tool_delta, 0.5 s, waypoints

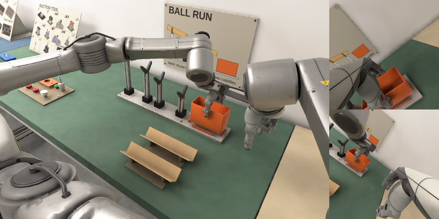R 227 395 440, 0 100 0, 59 0 81, 54, tips 13 16 134, 26 86 135, 7 86 135, -11 43 71. L 180 488 688, 0 100 1, -59 1 -81, 52, tips 13 -14 134, 25 -82 135, 7 -83 135, -11 -83 131. Base. Camera 1387, 1 58 81, 100 -1 0

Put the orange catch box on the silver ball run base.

R500500500500500500501t499500500i500501500m500500500r500500500 L494498509500501499485t500475496i499513498m500507498r500504499 B500500500
